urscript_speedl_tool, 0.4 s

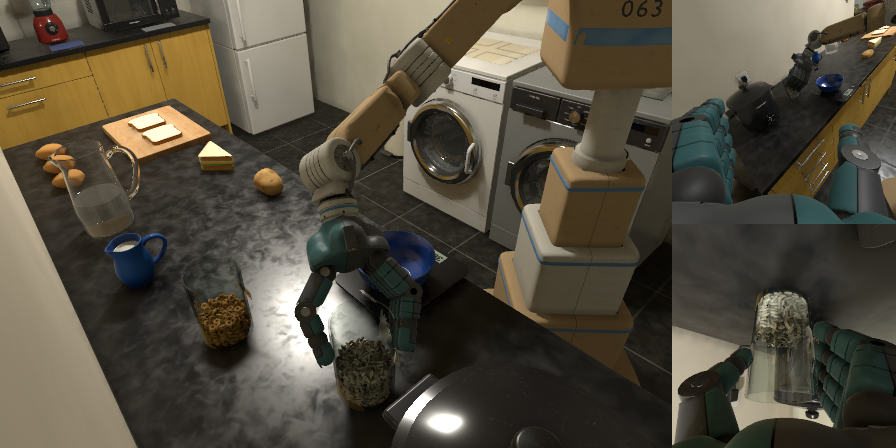R 2 522 433, 14 67 -73, 98 0 18, 84, tips 0 -59 180, 43 51 184, 14 51 184, -14 51 184, -43 51 184. L 578 323 415, -95 30 -4, 5 30 95, 156, tips 0 97 180, 43 -93 183, 14 -93 183, -14 -93 183, -43 -93 183. Camera 1538, -4 59 81, 100 7 0

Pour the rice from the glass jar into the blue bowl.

speedl(in_tool([-0.021, 0.157, -0.057, -0.15, -0.08, 0.41]), a=5) # right
rq_move(141) # right
set_thumb([0.000, 0.000, 0.000]) # right
set_index([0.000, 0.000, 0.000]) # right
set_middle([0.000, 0.000, 0.000]) # right
set_ring([0.000, 0.000, 0.000]) # right
set_little([0.000, 0.000, 0.000]) # right
speedl(in_tool([0.001, 0.002, -0.003, 0.00, 0.00, 0.00]), a=5) # left
rq_move(0) # left
set_thumb([0.000, 0.000, 0.000]) # left
set_index([0.000, 0.000, 0.000]) # left
set_middle([0.000, 0.000, 0.000]) # left
set_ring([0.000, 0.000, 0.000]) # left
set_little([0.000, 0.000, 0.000]) # left
